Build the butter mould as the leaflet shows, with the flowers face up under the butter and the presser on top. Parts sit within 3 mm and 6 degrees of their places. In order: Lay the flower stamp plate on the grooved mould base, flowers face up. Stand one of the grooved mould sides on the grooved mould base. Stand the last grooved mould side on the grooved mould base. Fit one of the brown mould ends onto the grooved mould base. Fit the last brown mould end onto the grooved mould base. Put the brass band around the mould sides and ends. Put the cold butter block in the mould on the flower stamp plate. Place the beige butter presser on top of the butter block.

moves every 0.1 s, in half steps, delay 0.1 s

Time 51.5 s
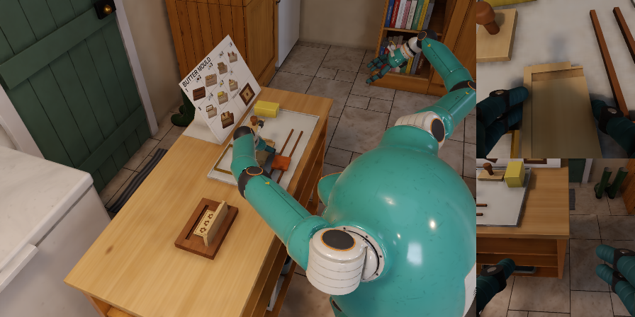C544 R625712584433570524533499594086t500448646i512550647m488551647e671683497 L510748522526576559586510449066t500544646i512463647m488460647e502685416

R464492469490498503500t500511500i500488500m500488500 L494470494502492500500t500467491i500525494m500526494
R432486443481496509500t500511500i500488500m500488500 L487442485504484500500i500526493m500527494
R424486437479494509500t500508500i500488500m500488500 L480438471506476498500m500528494e432404469
R432490441479494509500t500505500i500488500m500488500 L483452463508468497500t500469492e458376477
R441492450481494509500t500504500i500488500m500488500 L481464461506466496500e497362492
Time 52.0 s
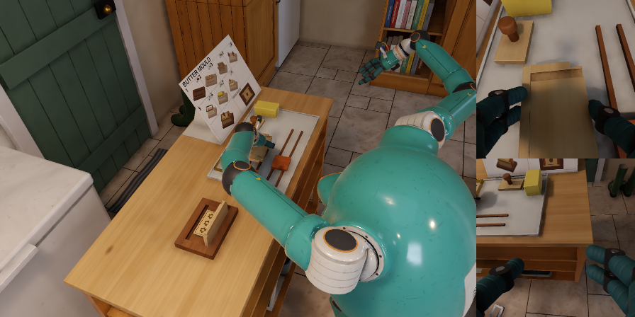C544 R613709574429569515530511595063t500458646i512538647m488539647e673683495 L508739519519574564591511460063t500541645i512462647m488459647e491672411

R453494461485496507500t500511500i500489500m500488500 L486474465504472494500e539370511
R460496467488496505500t500512500i500495500m500495500 L488482469502476494500
R464494469490496505500t500511500i500496500m500496500 L484482471502478496500
R464492469490498505500t500506499i500493499m500493499 L480476473504476498500
R460496467488498505500t500503500i500498500m500498500 L478476472506474500500e587446516
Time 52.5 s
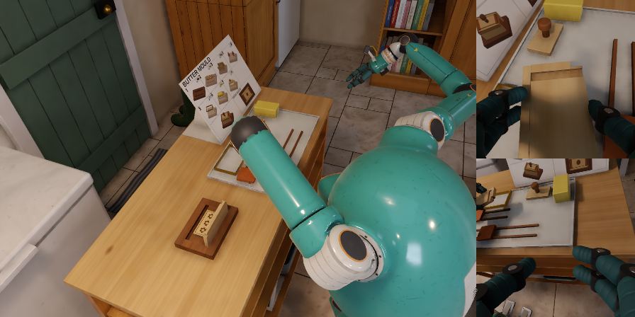C544 R599707563425566503526525593037t500471646i512526647m488526647e673684494 L503731510504570571598509485063t500541645i512462647m488459647e504639415

R454496463488496505500 L478476470506472500500e546462501
R451496460488496505500t500501500 L478480468504470498500e524468494
R447498456485496507500 L474478466506468498500e523468492
R438500448481494509500i500501500 L473476460508460497500e531466492
R426500439477494510500 L469472452510452497500e539464493
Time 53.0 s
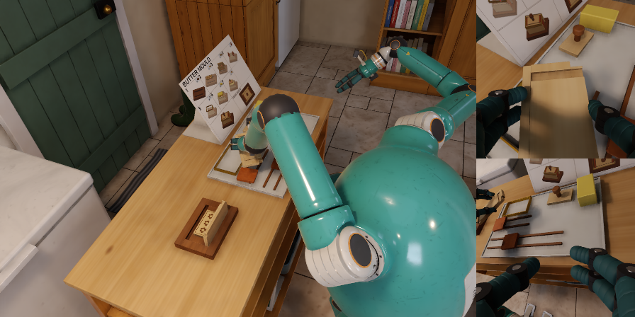C544 R586706552422562492521538590032t500475645i512523647m488524647e672685495 L496725502485566574599508513063t500541645i512462647m488459647e519627415

R417498432475494510500 L466470443510448497500e543468493
R413496426477494510500 L462464443510446497500e549468491
R413502426475494510500 L462468443510446495500e545472491
R415506428475494510500 L462474443510446495500e540482495
R413498428475494512500 L462464447512446497500e543480493
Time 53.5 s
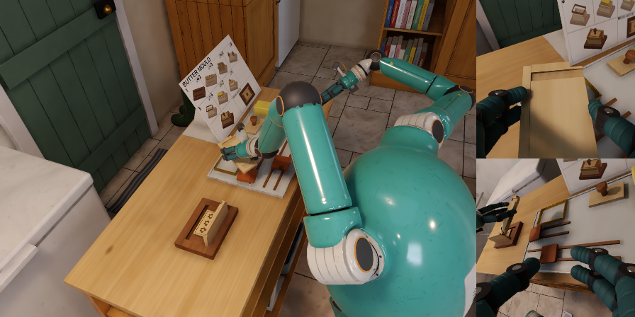C544 R561706531417549473511561579032t500475645i512524647m488524647e666689500 L484715485451560563579500561063t500541645i512462647m488459647e531616412

R415502426475494512500 L464472447512446497500e536488497
R415504426475494512500 L464478445510446497500e520490495
R415504428475494510500 L462480445510446497500e497490492
R415504430475494510500 L460486445512446495500e469490488
R415506432477494510500 L461488449510450495500e453496489
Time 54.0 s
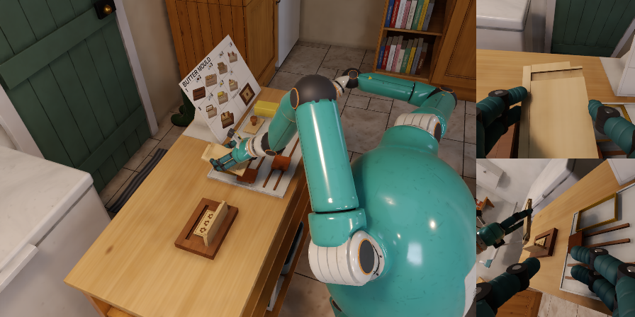C544 R539706512415534460500577564032t500475645i512524647m488524647e657694505 L474709471428556541544491590063t500541645i512462647m488459647e535613410

R415510432477494510500 L476490468506470498500e465498492
R417516432477494510500 L493500489502490500500e486502499
R419516432477494510500 Le500502502
R419516432477494510500
R418520434479496511500
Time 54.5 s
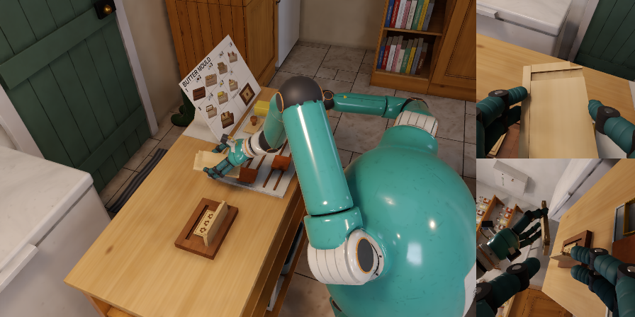C544 R516708493416515449489589545032t500475645i512524647m488524647e639707510 L469707464421555526521485597063t500541645i512462647m488459647e528613409

R420516436481496509500
R428512441486496505500
R437506452492498503500
R464502471496500502500
R489502491
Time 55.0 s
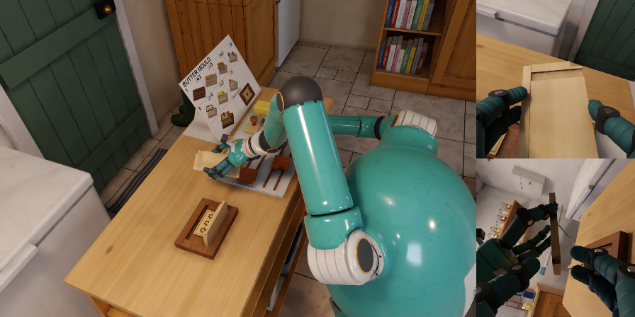C544 R496712476417501444481593530032t500475645i512524647m488524647e618721507 L469707464421555526521485597063t500541645i512462647m488459647e528613409

hold
hold
hold
hold
R485498489502500502500t500502500i500498500m500498500
R467498478t500510497i500492498m500492498
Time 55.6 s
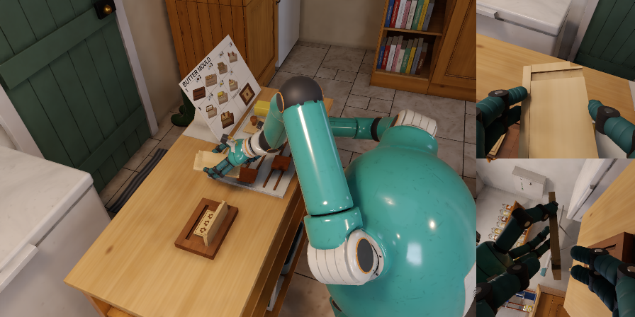C544 R494712475417501444481594529032t500475645i512524647m488524647e617721507 L469707464421556526521485597063t500541645i512462647m488459647e528613409

R462498473502500502500t500502499i500498499m500498499
R466500476t500509497i500493498m500492498
R469500480t500500502i500499501m500499501
R475498482t500501502i500498501m500498501
R487498491t500501502i500498501m500498501
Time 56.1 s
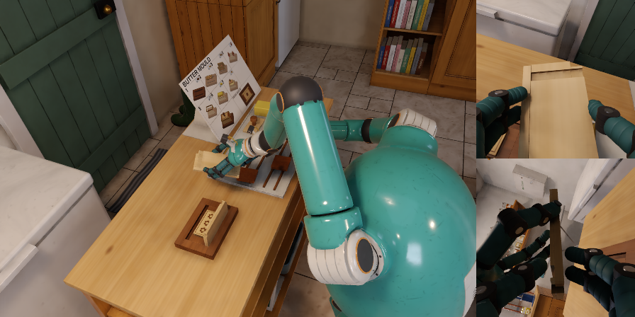C544 R485712468417500444479593531017t500483643i512517645m488517645e607722507 L469707464421556526521485597063t500541645i512462647m488459647e528613409

R494500498t500504501i500496501m500496501
Rt500505500i500496500m500496500
R500500498t500505500i500495500m500495500
Rt500505500i500495500m500495500
R500500500t500503499i500498499m500498499
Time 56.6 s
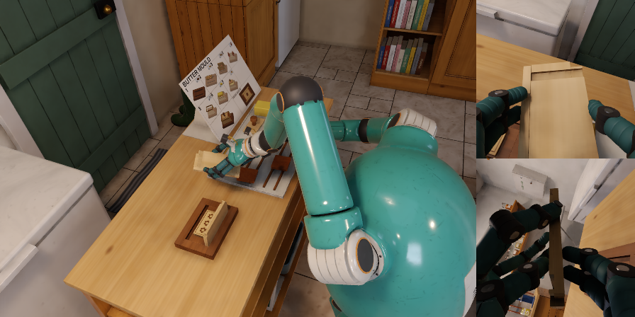C544 R483711467417500444479593531010t500486646i512514647m488514647e605722507 L469707464421556526521485597063t500541645i512462647m488459647e528613409

Rt500514493i500490495m500490495
Rt500524486i500482491m500482491
Rt500527483i500478489m500478489 Lt500476496i500520496m500521497
R500500500 L498500500500500498500t500492499i500507499m500507499e488498495
Rt500526485 Lt500501500i500499500m500499500e482496493
Lt500502500i500498500m500498500
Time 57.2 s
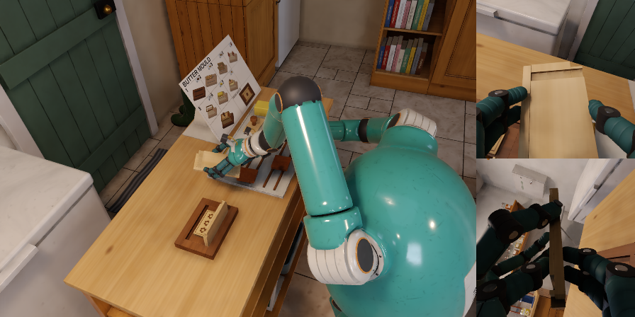C544 R483712467417500444479593531006t500489644i512512646m488512646e605722507 L469707464422556526521485597065t500542645i512462647m488458647e527613408

Lt500503500i500496500m500497500
Lt500504500i500495500m500496500
Lt500509500i500488500m500491500
Lm500494500
R498500498502498502500 Lt500505500
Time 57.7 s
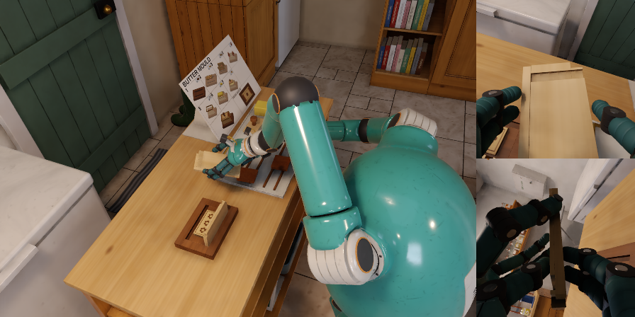C544 R483711467417500444479593531006t500490644i512512646m488512646e605722507 L469707464422556526521485597080t500550645i512453647m488451647e526612408

R485502489519486509500 Lt500501500
R471506480537474515500
R466508476543468517500 L500500500
R464512471545466517500
R464514469547466517500 Li500501500m500507500
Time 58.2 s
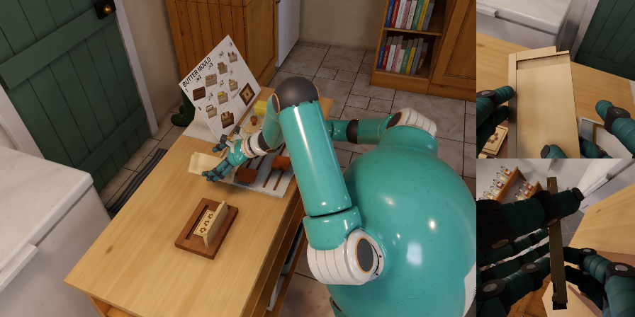C544 R477713463429508430462579548005t500490644i512512646m488512646e595721506 L469707463421556526521485597089t500552645i512448647m488443646e526612408

R466514470547468517500 Lm500508500
R466516472545468517500 Lm500507500
R466518474545468517500
R464518473545468517500 Lm500504501
R466518474545468517500 L502498498m500499500
